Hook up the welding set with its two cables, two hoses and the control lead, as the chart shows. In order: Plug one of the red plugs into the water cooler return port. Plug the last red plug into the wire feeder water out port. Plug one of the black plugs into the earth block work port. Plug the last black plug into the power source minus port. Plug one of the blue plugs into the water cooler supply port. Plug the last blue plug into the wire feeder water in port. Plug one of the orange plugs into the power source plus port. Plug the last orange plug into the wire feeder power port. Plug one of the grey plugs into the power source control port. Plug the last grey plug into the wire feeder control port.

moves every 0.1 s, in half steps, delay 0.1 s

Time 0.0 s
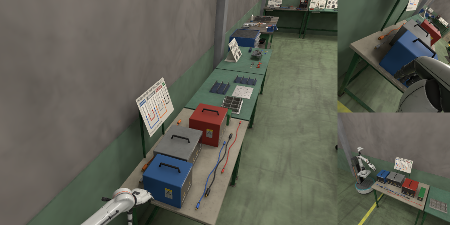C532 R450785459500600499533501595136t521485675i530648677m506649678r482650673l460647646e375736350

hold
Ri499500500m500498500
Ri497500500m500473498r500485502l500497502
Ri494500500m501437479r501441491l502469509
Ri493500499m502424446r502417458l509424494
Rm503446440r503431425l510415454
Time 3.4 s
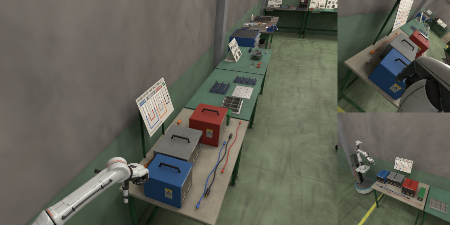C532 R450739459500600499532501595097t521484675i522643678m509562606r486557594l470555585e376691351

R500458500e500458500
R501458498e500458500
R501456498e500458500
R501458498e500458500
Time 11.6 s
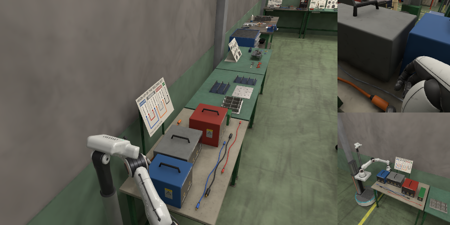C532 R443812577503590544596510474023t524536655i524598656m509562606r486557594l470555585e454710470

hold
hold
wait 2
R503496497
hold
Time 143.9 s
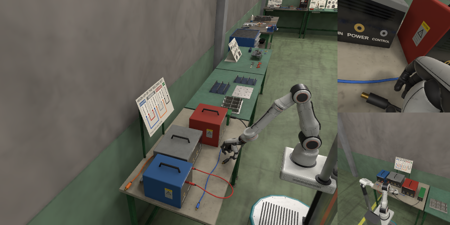C532 R607822606490598485444507583023t524536655i524597657m509562605r486557594l470555585e695673578

hold
hold
R501498503
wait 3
R501500498
R501500494
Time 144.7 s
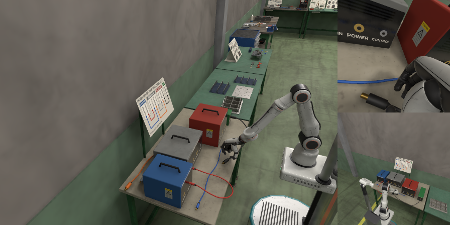C532 R607822606490598485444507583023t524536655i524597657m509562605r486557594l470555585e695673578

R498500490500498500500
R498502490
R498502490500498500500
R497504492
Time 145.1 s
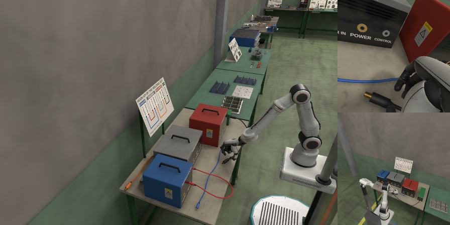C532 R606823604490598485443507582023t524536655i524597657m509562605r486557594l470555585e694674578

R497504492500498500500
R500508496
R502508496
R501510498
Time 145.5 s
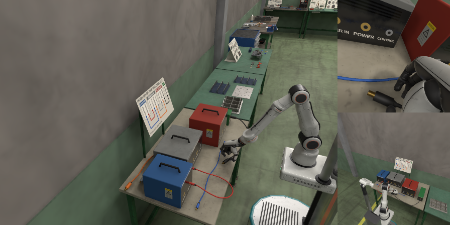C532 R605824603491598485442507581023t524536655i524597657m509562605r486557594l470555585e693674577

R500508500
R502510501
R502510501
R502510501
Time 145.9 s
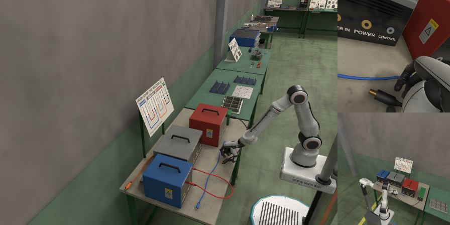C532 R605827602491598484442507581023t524536655i524597657m509562605r486557594l470555585e691675578

R502508501
R502508501
R502510501
R502510501
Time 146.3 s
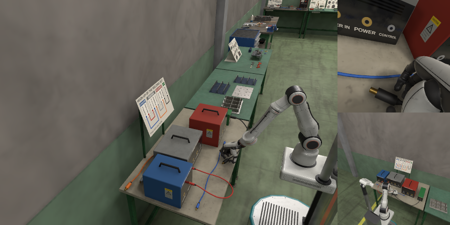C532 R605829602491598484442507581023t524536655i524597657m509562605r486557594l470555585e689676578

R502510501
R502508501
R503512499
R502498501500500500500
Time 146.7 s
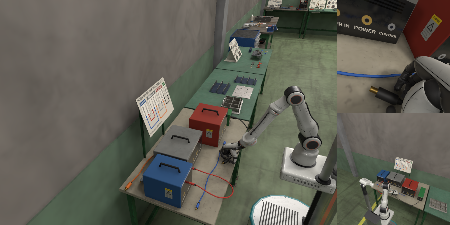C532 R605831603490598485442507581022t524536655i524596655m509562605r486557594l470555585e687677578

R503496499i499502502
R503500499i499502502
Ri500501501
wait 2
R503502499
R503504497t500504499i500498500
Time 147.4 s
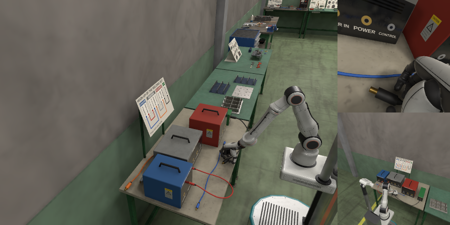C532 R605830603490598485442506582023t524535655i524597656m509562605r486557594l470555585e687677578

Rt501506499i501495500
Rt501505500
R503502499i500496500
Ri500496501
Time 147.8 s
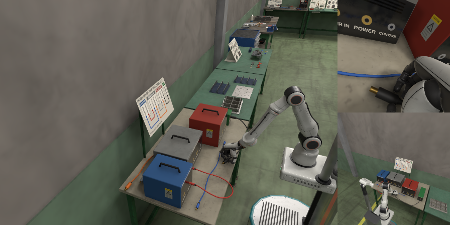C532 R605831603490598485442506582015t524541655i525593656m509562605r486557594l470555585e687677578

Rt500501500i500496501
Rt500503500i500496501
Rt500504500i500496501
Rt500499500i501496501
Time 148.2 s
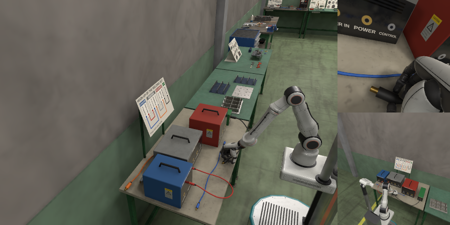C532 R605830603490598485442506582011t525543655i525588656m509562605r486557594l470555585e687677578

Ri501495501
Rt500503498i500497498r500500499
Rt501513495i501491495m500500496r500501496l500501497
Rt502521492i503485491m500499495r500500496l501500496
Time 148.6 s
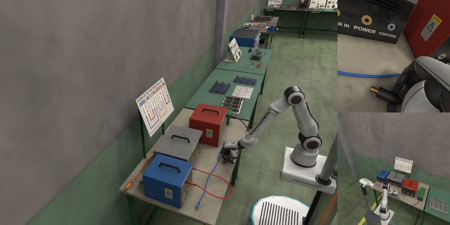C532 R605831603490598485442507581009t524543654i526584656m509562605r486557593l470555585e687677578

Rt502521491i503483491r500500496l501501496
Rt502519493i503483492m500500495r500500496l501501496
Rt502514495i503487495m500500495r500500496l501501496
Rt501509497i501491497m500500496r500501496l500501497
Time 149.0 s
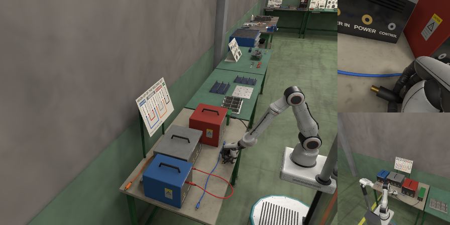C532 R605831602490598485442507581006t524546654i526584655m509561598r486557588l470556579e687677578

R502494501499500502500m500500496r500501496l500501497
R502486501498500504500t501512495i501489495m500500496r499501496l500501497
R504476502495500506500t501509496i501491496m500500496r499501496l500501497
R505466502494500508500m500501496l500501497
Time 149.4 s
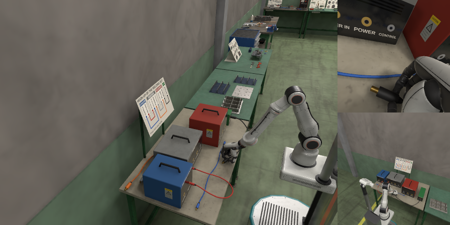C532 R605829602488598484442506581006t524545655i525584656m509561593r486558583l470558575e688677578

R505460502493500510500r500502498l500501498
R503458503492500512500t502510496i502490496m500502498
R505464504491500509500t502512495i502488495r500502499
R503470503495500506500t502515494i503487493
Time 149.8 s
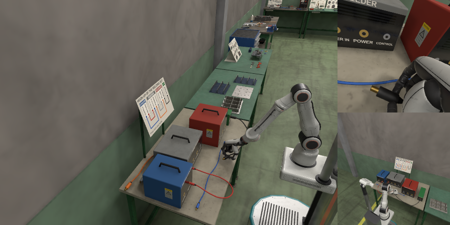C532 R605821603481596479442506581007t524545655i525584656m509563589r486560580l469559573e696673578

R502484501497500503500t502517493i503485492
Rt502519492i503483491
Rt502521490i503481490
R502498501t503520490
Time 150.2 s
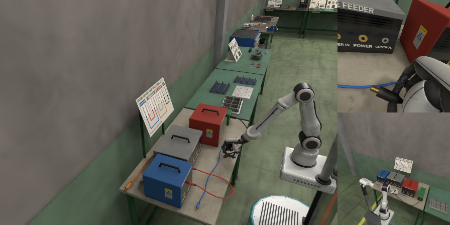C532 R605818603479595477442507581007t524546654i525584656m509564589r486561580l469559572e700672578

hold
R506496507500502500500
R511492514499506502500
R516486527501510503500
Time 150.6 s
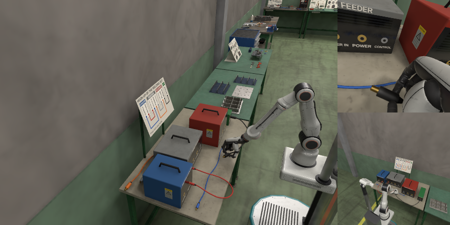C532 R606818604479595477443507582006t524546654i525584656m509564589r486561580l469559572e700672578

R524482539501516503500
R530476555500522504500
R538472567500528504500
R545468577500532504500
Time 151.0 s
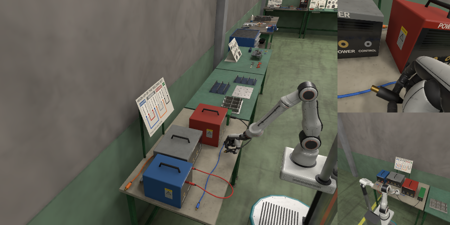C532 R611813613473594480454505589006t524546654i525584656m509564589r486561580l469559572e705670578

R547468582500534504500
R548470585501534503500
R549474586501536503500
R546480584501536503500
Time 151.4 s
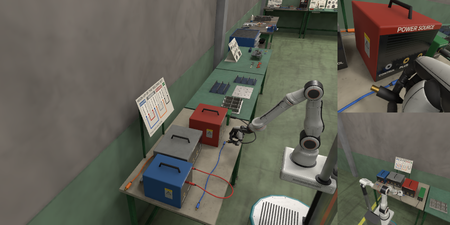C532 R620806631465593488477505597006t524546654i525584656m509564589r486561580l469559572e713668578

R545488581504536500500
R542496578505536498500
R542502578505536498500
R540506577505536498500
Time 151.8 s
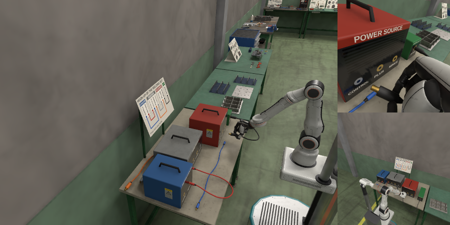C532 R629805649462593498504503600006t525546654i525584656m509564589r486561580l469559572e715668579

R539508574505536498500
R539508574505536498500
R540508577505538498500
R536512575504536495500
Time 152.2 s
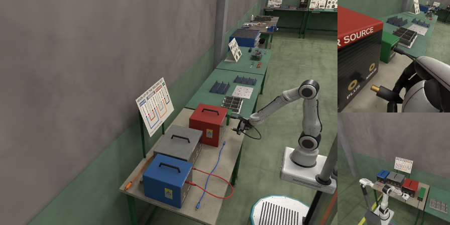C532 R638806666464593510530501595006t525546654i525584656m509564589r486561580l469559572e710670584

R534518572503534493500
R521522555499522487500
R509524539494508480500
R501520522492502479500
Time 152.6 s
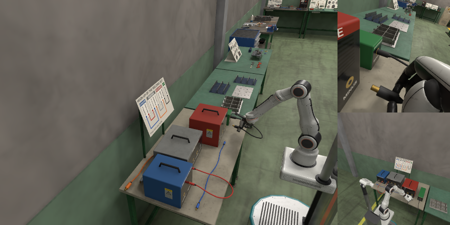C532 R644811680473595516548499588006t525546654i525584656m509564589r486561580l469559572e702673593

R497518512493500482500
R497512503496500489500
R497506501498500495500
hold
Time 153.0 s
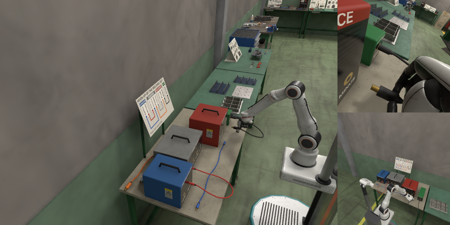C532 R644815682484598511548498588006t525546654i525584656m509564589r486561580l469559572e697677598

hold
R503498499
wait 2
R497498501
R489498504499498497500
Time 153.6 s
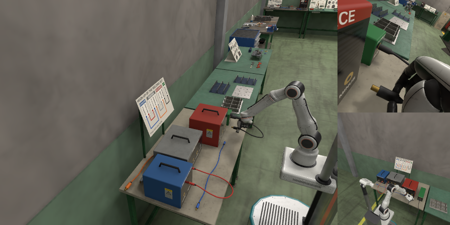C532 R644815682484598511548498588006t525546654i525584656m509564589r486561580l469559572e696677598

R476498509
R468496512500498496500
R468496512500498496500
R474498510499498497500
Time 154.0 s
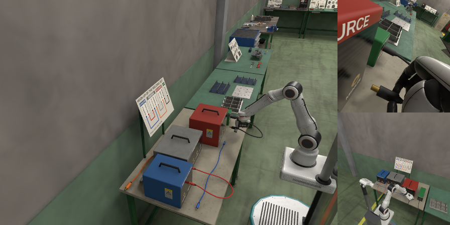C532 R640815684487599510547497588006t525546654i525584656m509564589r486561580l469559572e693679600

R483498508
R494496504500498500500
R499496502
hold
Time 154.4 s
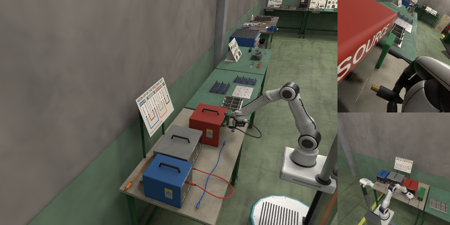C532 R635815686488599509546497589006t525546654i525584656m509564589r486561580l469559572e690681601

hold
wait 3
R502498496
hold
hold
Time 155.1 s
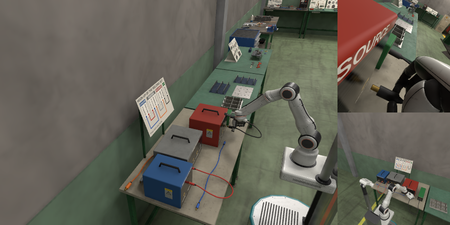C532 R635815686488599510545497589006t525546654i525584656m509564589r486561580l469559572e690681601

R503496499
hold
hold
R500498500
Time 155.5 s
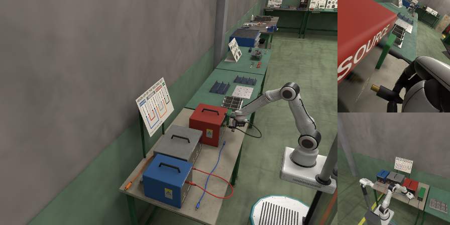C532 R635815686488599510545497589006t525546654i525584656m509564589r486561580l469559572e690681601

R497498503498500499500
R493498506
R493498506
R492498503t501520491
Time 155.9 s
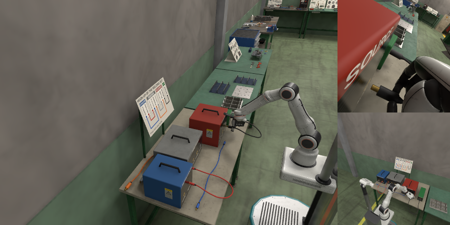C532 R634815687488599509546497589006t525546654i525584656m509564589r486561580l469559572e690681602

R492496503
R492498503
R492498503
R492498503
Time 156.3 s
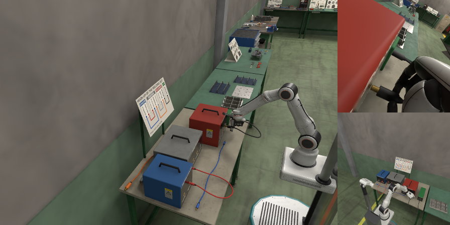C532 R632815688488599509545498589006t524546654i525584656m509564589r486561580l469559572e689682602

R492496503
R494496504
hold
hold
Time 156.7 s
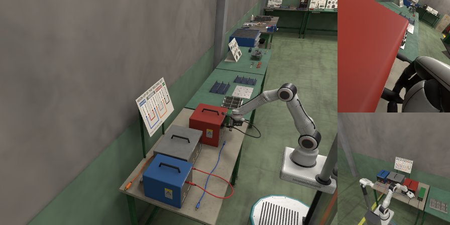C532 R631815689488599509546498589006t524546654i525584656m509564589r486561580l469559572e688683603

hold
R498498499
R494498499
R490498502
R488496503
R488496503
